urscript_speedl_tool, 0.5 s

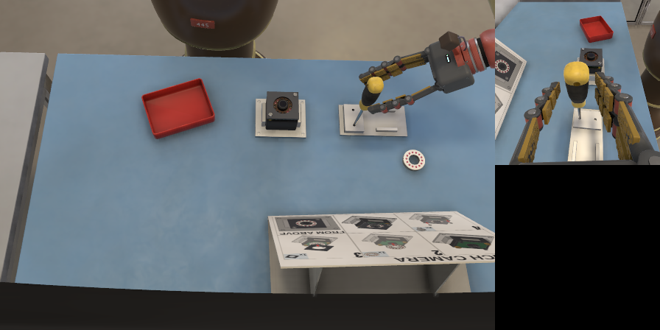R 273 857 483, -82 57 -9, -10 0 99, 56. Base. Camera 1029, 1 94 35, 100 -1 0

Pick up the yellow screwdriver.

speedl(in_tool([0.001, -0.001, 0.004, -0.01, -0.33, -0.01]), a=5)
rq_move(148)
set_base([0.000, 0.000, 0.000])
